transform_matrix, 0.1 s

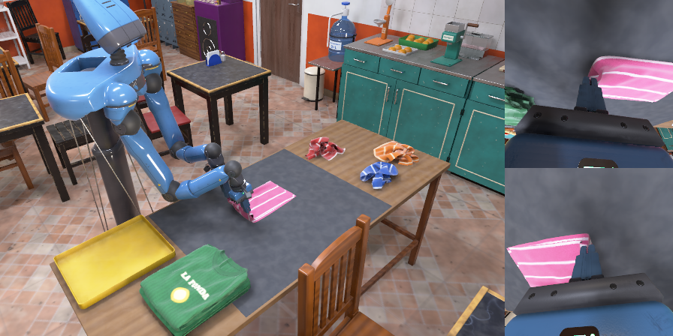R 550 -285 882, 22 1 -98, -75 -64 -17, 2. L 459 -179 885, 25 -24 -94, 76 65 4, 2. Base. Camera 617 -1591 1981, -2 83 -56, 100 0 -3
right matrix: 0.628 -0.748 0.215 0.550 -0.767 -0.642 0.009 -0.285 0.131 -0.171 -0.977 0.882; gripper: 0.002
left matrix: -0.597 0.762 0.251 0.459 0.725 0.646 -0.238 -0.179 -0.343 0.040 -0.938 0.885; gripper: 0.002
base: 0.000 0.000 0.000

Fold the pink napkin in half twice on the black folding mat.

right matrix: 0.615 -0.745 0.257 0.571 -0.771 -0.637 -0.001 -0.265 0.164 -0.198 -0.966 0.901; gripper: 0.000
left matrix: -0.588 0.761 0.275 0.481 0.722 0.646 -0.245 -0.157 -0.365 0.055 -0.930 0.904; gripper: 0.000
